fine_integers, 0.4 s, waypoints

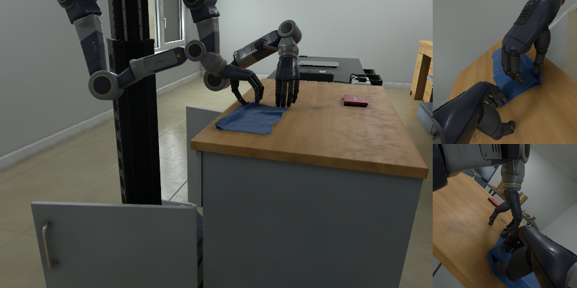R 378 253 873, 19 29 -94, 50 79 34, 27, tips 16 25 124, 21 68 126, 4 67 126, -12 68 121, -28 70 109. L 403 354 866, -3 2 -100, -78 62 3, 42, tips 15 -18 124, 21 -76 125, 5 -76 125, -12 -77 122, -28 -79 110. Camera 1360 -384 1151, -83 43 -35, 46 89 1
37795,25265,87315,8389,28780,5107,2712,1556,2530,12438,2136,6763,12560,376,6720,12567,-1237,6794,12113,-2781,6992,10907,40252,35423,86607,13627,-28166,-503,4245,1502,-1833,12426,2069,-7566,12537,455,-7590,12517,-1246,-7679,12188,-2787,-7894,10955

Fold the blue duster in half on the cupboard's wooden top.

37211,24880,87050,8401,28801,5070,3297,1597,1937,12520,2132,6852,12558,377,6726,12564,-1235,6799,12110,-2770,6938,10904,40208,35488,86357,13629,-28108,-590,4318,1515,-1808,12428,2069,-7666,12537,400,-7640,12581,-1247,-7660,12185,-2780,-7878,10956
